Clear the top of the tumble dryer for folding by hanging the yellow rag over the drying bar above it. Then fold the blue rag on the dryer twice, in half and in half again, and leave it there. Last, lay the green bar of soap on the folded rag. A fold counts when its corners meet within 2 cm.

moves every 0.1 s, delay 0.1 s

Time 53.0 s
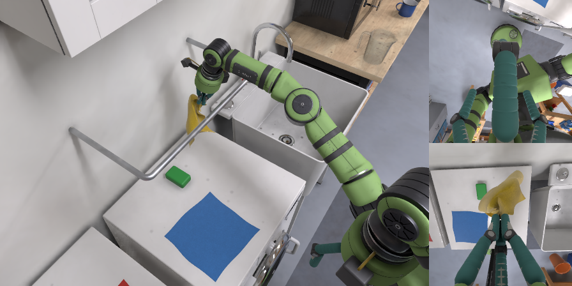C551 R490697458478596516511486598005e558655408 L554633293500600500484500599102e592612246

hold
hold
hold
hold
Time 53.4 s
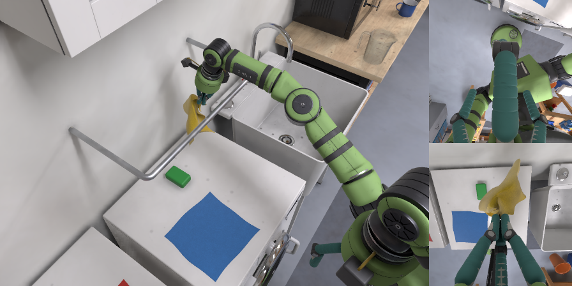C551 R490697458478596516511486598005e558655408 L554633293500600500484500599102e592612246

hold
hold
hold
hold
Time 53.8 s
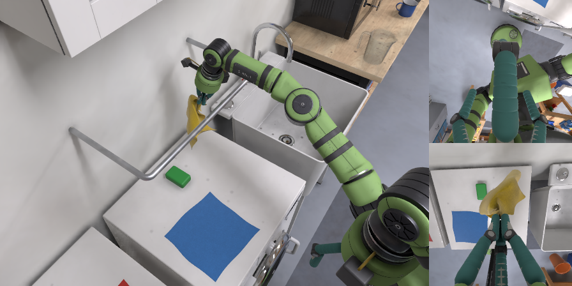C551 R490697458478596516511486598005e558655408 L554633293500600500484500599102e592612246

hold
hold
hold
hold
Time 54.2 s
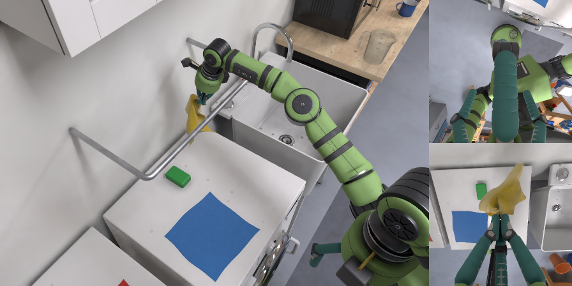C551 R490697458478596516511486598005e558655408 L554633293500600500484500599102e592612246

hold
hold
hold
hold
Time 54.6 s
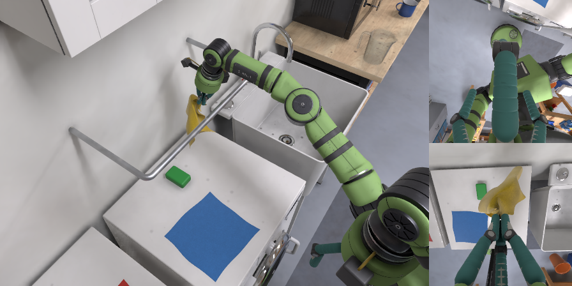C551 R490697458478596516511486598005e558655408 L554633293500600500484500599102e592612246

hold
hold
hold
hold
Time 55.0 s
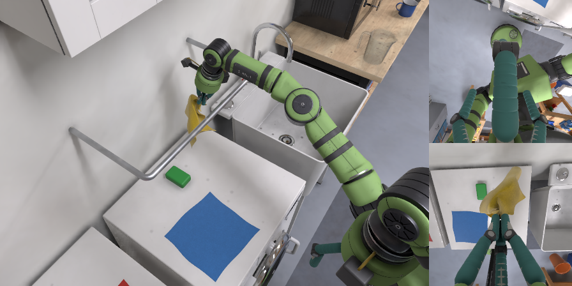C551 R490697458478596516511486598005e558655408 L554633293500600500484500599102e592612246

hold
hold
hold
hold
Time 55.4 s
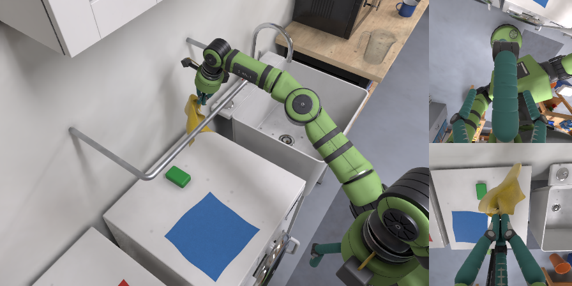C551 R490697458478596516511486598005e558655408 L554633293500600500484500599102e592612246

hold
hold
hold
hold
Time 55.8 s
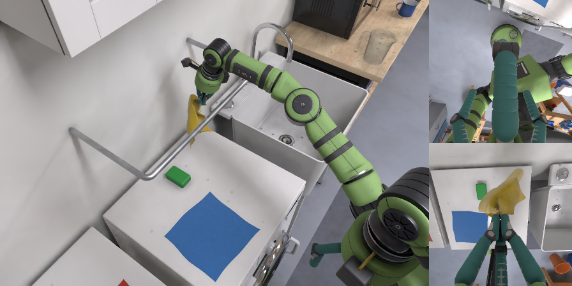C551 R490697458478596516511486598005e558655408 L554633293500600500484500599102e592612246

hold
hold
hold
hold
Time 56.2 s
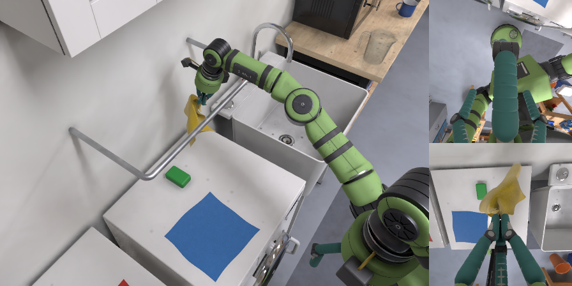C551 R490697458478596516511486598005e558655408 L554633293500600500484500599102e592612246

hold
hold
hold
hold
